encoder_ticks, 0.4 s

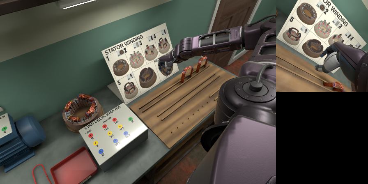R joints 79 109 -105 109 53 -35 52, 324 -526 158, 2 2 -100, 87 -50 1, 19, tips 12 18 105, 13 61 106, 6 37 63, -8 34 55, -18 33 50. Torso joints 733. Base. Camera 161 58 674, 32 -59 -74, -90 -43 -4
2950,3285,848,3287,2656,1648,2644,19,12,18,105,13,61,106,6,37,63,-8,34,55,-18,33,50,733,0,0,2048

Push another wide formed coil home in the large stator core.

2900,3311,831,3127,2895,1783,2301,19,12,17,105,13,61,106,5,37,63,-9,34,55,-18,33,51,739,0,0,2048
